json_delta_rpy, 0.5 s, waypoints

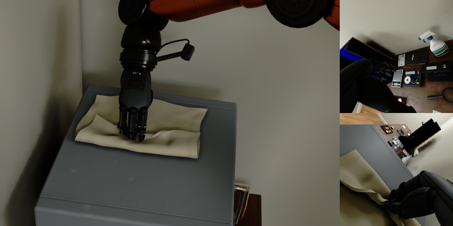R 282 -645 324, 5 7 -100, 69 72 8, 0, tips 12 30 105, 18 43 106, 3 41 106, -11 38 102. L 497 -13 496, 0 0 -100, -100 0 0, 81, tips 13 10 103, 18 -89 104, 3 -89 105, -11 -90 102. Camera 723 -61 935, -52 -60 -61, -79 61 7

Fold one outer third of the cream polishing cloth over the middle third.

{"right": {"position": {"x": -3.2, "y": -2.8, "z": -0.6}, "rotation": {"roll": -0.1, "pitch": 0.0, "yaw": 0.0}, "thumb": {"thumb_x": 1.0, "thumb_y": 7.0, "thumb_z": -3.0}, "index": {"index_x": 0.0, "index_y": -1.0, "index_z": -1.0}, "middle": {"middle_x": 0.0, "middle_y": 0.0, "middle_z": -2.0}, "ring": {"ring_x": 0.0, "ring_y": 5.0, "ring_z": 1.0}}, "left": {"position": {"x": -0.4, "y": -0.5, "z": 0.1}}}
